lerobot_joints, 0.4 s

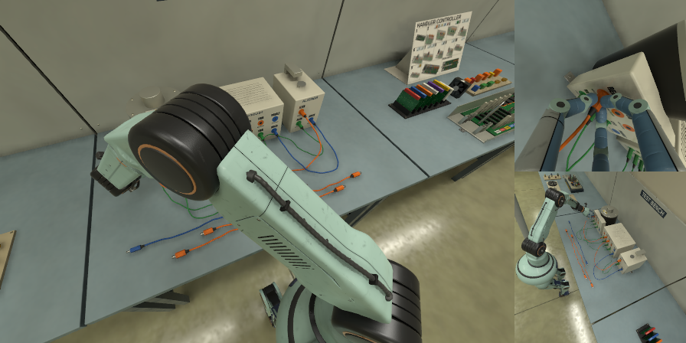R joints -43 42 88 94 -38 -5, 590 373 126, 77 -5 -64, 26 -89 38, 9, tips 0 -13 147, 7 5 143, -13 10 147. Torso joints 280. Base. Head -22 55. Camera 37 183 670, 53 -21 -82, -38 -93 0
{"j1.pos": -42.7, "j2.pos": 41.7, "j3.pos": 87.5, "j4.pos": 93.7, "j5.pos": -37.8, "j6.pos": -5.0, "grip.pos": 6, "thumb_x.pos": 0.0, "thumb_y.pos": -13.1, "thumb_z.pos": 146.5, "index_x.pos": 7.0, "index_y.pos": 4.6, "index_z.pos": 143.0, "middle_x.pos": -13.3, "middle_y.pos": 9.5, "middle_z.pos": 147.4, "t1.pos": 280.0, "forward.pos": 0.0, "left.pos": 0.0, "turn_left.pos": 0.0, "pan.pos": -22.1, "tilt.pos": 55.1}

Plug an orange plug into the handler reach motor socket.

{"j1.pos": -43.0, "j2.pos": 41.2, "j3.pos": 88.6, "j4.pos": 93.0, "j5.pos": -38.0, "j6.pos": -4.0, "grip.pos": 9, "thumb_x.pos": 0.0, "thumb_y.pos": -16.6, "thumb_z.pos": 146.8, "index_x.pos": 9.5, "index_y.pos": 6.6, "index_z.pos": 143.5, "middle_x.pos": -16.0, "middle_y.pos": 11.1, "middle_z.pos": 147.5, "t1.pos": 280.0, "forward.pos": 0.3, "left.pos": 0.0, "turn_left.pos": 0.0, "pan.pos": -22.1, "tilt.pos": 55.1}
